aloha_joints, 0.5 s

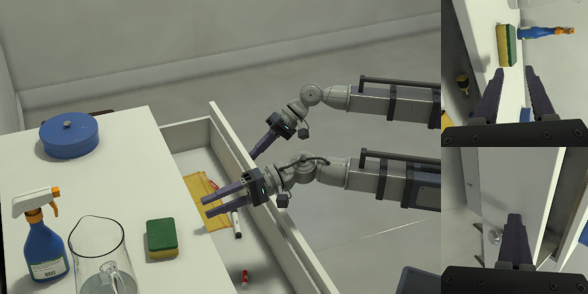R joints -12 87 87 30 -52 47, 734 72 106, 52 51 -69, 49 48 73, 0. L joints 11 36 50 -70 -35 -17, 693 427 221, 70 69 -20, 14 14 98, 34. Torso joints 495. Camera 223 1296 1124, 36 -72 -60, -90 -43 -3
[0.194, 0.036, 0.050, -1.213, -0.612, -0.298, 0.43, -0.210, 0.087, 0.087, 0.521, -0.911, 0.819, 0.00, 0.495]

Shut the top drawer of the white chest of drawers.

[0.278, 0.017, 0.031, -1.201, -0.526, -0.322, 0.43, -0.211, 0.087, 0.087, 0.521, -0.911, 0.818, 0.00, 0.495]
